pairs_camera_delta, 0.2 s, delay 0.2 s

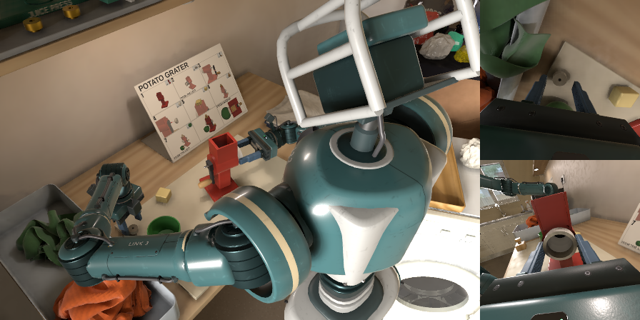R -9 -19 1173, -86 36 -36, -51 -60 62, 58. L -320 189 1083, 1 72 69, 42 -63 65, 50. Base. Camera 1753, 0 -72 -69

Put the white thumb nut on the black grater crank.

R: position x=-2 y=+0 z=-1 rotation rx=+0.0 ry=+0.0 rz=+0.1 grip=-13 | L: position x=-1 y=+17 z=+13 rotation rx=+0.1 ry=+0.0 rz=+0.0 | base forward=+0 left=+0 turn_left=+0.0
